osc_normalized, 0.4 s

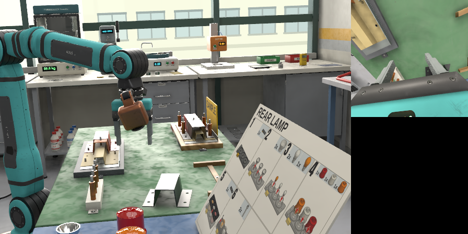R 517 -186 111, 0 0 -100, 99 13 0, 80. Camera 869 -1365 442, -18 96 -21, 98 18 -4

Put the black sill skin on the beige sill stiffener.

[0.311, -0.385, 0.007, 0.001, 0.006, -0.080, -0.45]
